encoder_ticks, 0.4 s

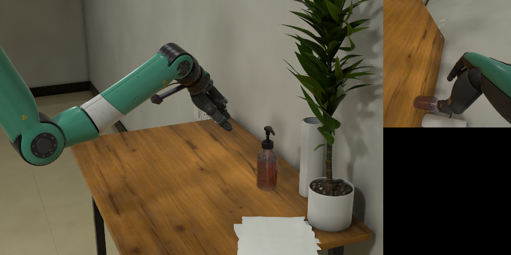R joints -11 18 97 17 -67 -71, 749 170 204, 57 -21 -79, 35 94 1, 40, tips 21 16 153, 21 99 155, 9 54 92. Camera 133 -1316 800, 31 88 -36, 94 -34 -2
1927,2251,3154,2241,1291,1237,40,21,16,153,21,99,155,9,54,92

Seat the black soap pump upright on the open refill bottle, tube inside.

done
